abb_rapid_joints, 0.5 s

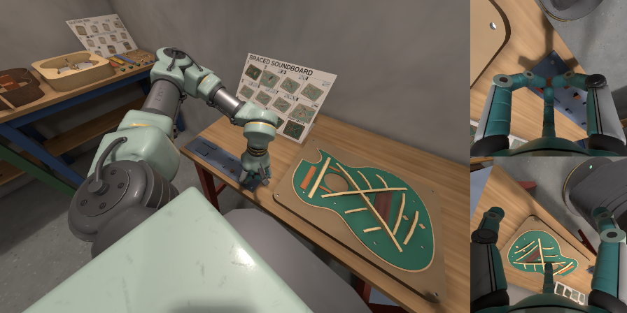R joints 122 66 -98 132 -107 119 95, 332 -300 220, 0 0 -100, -35 94 0, 142, tips 0 -82 147, 71 41 147, -71 41 147. L joints 100 53 -114 137 -124 89 -127, 345 230 39, 0 0 -100, -100 7 0, 11, tips 0 14 132, 12 -6 132, -11 -6 133. Torso joints 359. Base. Head 45 50. Camera 79 54 530, 45 46 -77, 71 -71 0
T_ROB_R: MoveAbsJ [121.9,66.4,-98.5,131.7,-107.3,119.3,94.9], vmax, fine, tool0;
T_ROB_R: g_MoveTo 142.1;
T_ROB_R: Set_thumb [0.0,-81.8,146.7];
T_ROB_R: Set_index [70.7,40.8,146.7];
T_ROB_R: Set_middle [-70.8,40.8,146.7];
T_ROB_L: MoveAbsJ [100.0,53.1,-114.0,136.6,-123.9,88.8,-126.7], vmax, fine, tool0;
T_ROB_L: g_MoveTo 10.5;
T_ROB_L: Set_thumb [0.0,13.9,132.5];
T_ROB_L: Set_index [11.6,-6.4,132.4];
T_ROB_L: Set_middle [-11.1,-6.0,132.7];
Set_torso [359.5];
Set_base [0.0,0.0,0.0];
Set_head [45.0,49.9];

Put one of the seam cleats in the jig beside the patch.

T_ROB_R: Set_index [70.7,40.7,146.8];
T_ROB_R: Set_middle [-70.7,40.7,146.8];
T_ROB_L: MoveAbsJ [105.9,53.5,-111.0,137.0,-117.3,92.6,-129.8], vmax, fine, tool0;
T_ROB_L: g_MoveTo 0.0;
T_ROB_L: Set_thumb [0.0,11.9,131.3];
T_ROB_L: Set_index [8.1,-4.6,130.3];
T_ROB_L: Set_middle [-7.4,-4.4,130.1];
